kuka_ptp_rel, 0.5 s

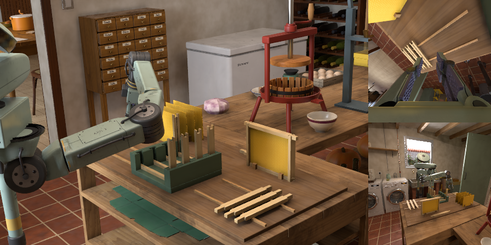R joints -21 99 -73 83 -74 87 101, 418 570 986, -24 30 -92, 9 -94 -32, 32. Torso joints 613. Base. Camera 783 -1308 1583, -8 95 -31, 100 7 -5

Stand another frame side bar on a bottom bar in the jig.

PTP_REL {A1 -12.36, A2 7.27, A3 -9.18, A4 4.61, A5 -11.06, A6 1.17, A7 -4.78}
GRIP(26.4)
